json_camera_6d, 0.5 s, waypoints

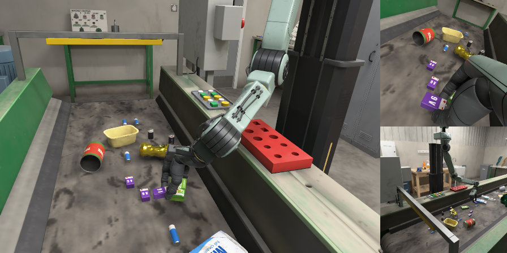R -65 173 775, -34 89 31, -31 -41 86, 11, tips 20 33 149, 21 74 151, 8 54 76, -13 52 68. Base. Camera 590, 5 -91 -41
{"arm": {"position": [-0.065, 0.173, 0.775], "rotation": [-0.888, -0.193, -0.417, -0.312, -0.414, 0.855], "gripper": 0.011, "thumb": [0.020, 0.033, 0.149], "index": [0.021, 0.074, 0.151], "middle": [0.008, 0.054, 0.076], "ring": [-0.013, 0.052, 0.068]}, "base": [0.000, 0.000, 0.000]}

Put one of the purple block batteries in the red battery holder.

{"arm": {"position": [-0.044, 0.160, 0.758], "rotation": [-0.799, -0.046, -0.600, -0.509, -0.479, 0.715], "gripper": 0.001, "thumb": [0.021, 0.044, 0.147], "index": [0.022, 0.064, 0.148], "middle": [0.008, 0.053, 0.076], "ring": [-0.013, 0.051, 0.068]}, "base": [0.000, 0.000, 0.000]}
